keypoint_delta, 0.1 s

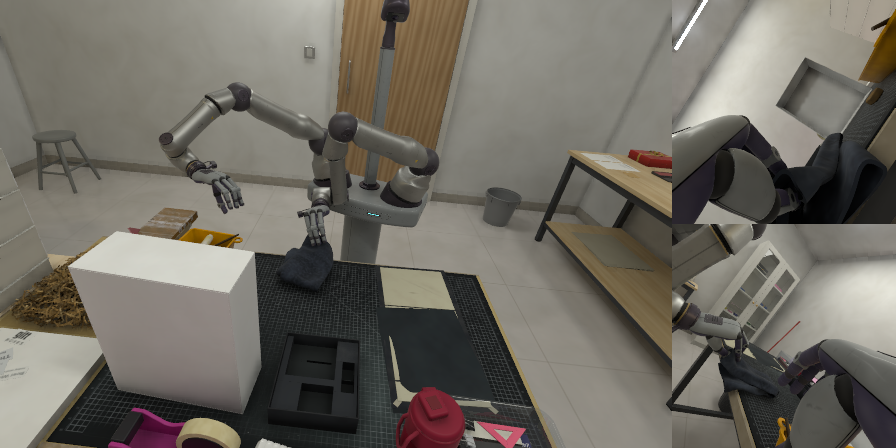R -304 534 985, 46 83 -33, 67 -56 -49, 75, tips 17 6 137, 27 97 138, 5 97 138, -16 98 134. L -21 603 910, 18 56 -81, 28 75 59, 2, tips 17 -40 138, 23 -58 139, 5 -59 139, -12 -53 134. Camera 654, 4 50 86, 100 -7 0

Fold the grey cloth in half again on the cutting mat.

R500500500503497498497503502t500500500i500500500m500500500r500500500 L492508500498497498501504504t502475491i499515494m500509496r500500500
